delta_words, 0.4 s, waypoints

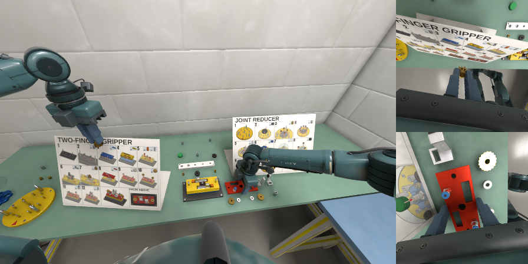R 202 572 329, 0 100 0, 12 0 -99, 55. L -316 268 306, 0 100 0, 100 0 -9, 12. Base. Head 5 38. Camera 597, 0 62 79, 100 0 0

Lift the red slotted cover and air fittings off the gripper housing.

R left 1 down 4 near 1 tipaway 0 close 10 L right 0 close 12 B500500500
